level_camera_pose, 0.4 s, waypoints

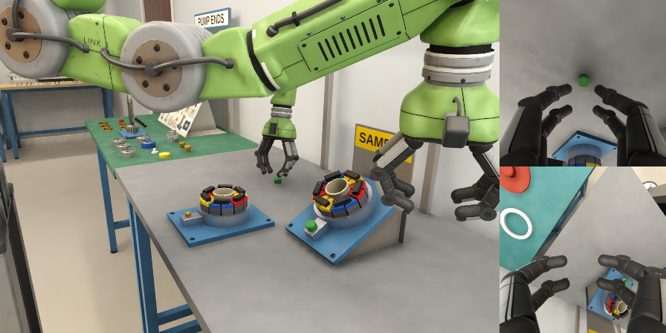R 210 181 398, 6 99 13, -93 1 36, 40, tips 18 -28 131, 18 28 131, -18 27 130, -18 -27 130. L 69 341 1015, -11 98 -18, 85 0 -53, 33, tips 18 25 147, 18 -24 147, -18 -24 147, -18 24 147. Base. Camera 1263, 0 31 95, 100 1 0
R553545350506599513407501536040t500500500i500500500m500500500r500500500 L517585504489598482585500447033t500500500i500500500m500500500r500500500 B500500500

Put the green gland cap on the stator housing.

R553545350505599513407501536040 L518591503489598482585500447033t500499500i500501500m500501500r500499500
